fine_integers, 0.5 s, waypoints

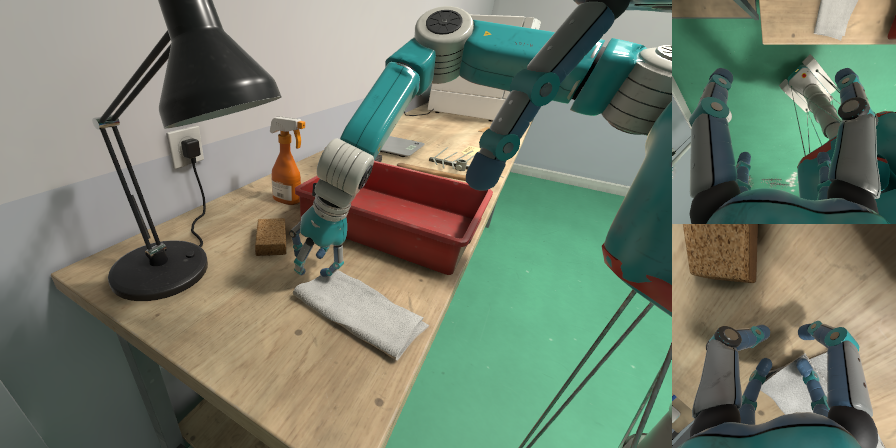R 511 -404 31, 20 -21 -96, -67 68 -29, 47, tips 0 -29 123, 29 0 123, 0 31 124, -29 0 123. L 418 -29 361, 0 0 -100, 0 -100 0, 126, tips 0 73 123, 73 0 123, 0 -73 123, -73 0 123. Camera 610 115 422, -23 -83 -50, -97 24 5
51136,-40410,3111,-11437,27818,-4082,4669,0,-2936,12319,2938,0,12311,0,3073,12364,-2937,0,12311,41842,-2869,36143,-31415,0,36,12610,0,7273,12311,7279,0,12309,0,-7278,12309,-7280,0,12308

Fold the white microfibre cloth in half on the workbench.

47285,-36472,5013,-9847,29169,-2414,6051,0,-3793,12322,3817,0,12308,0,3770,12325,-3817,0,12308,41801,-2851,36166,-31417,0,15,12610,0,7273,12311,7279,0,12308,0,-7278,12309,-7281,0,12308
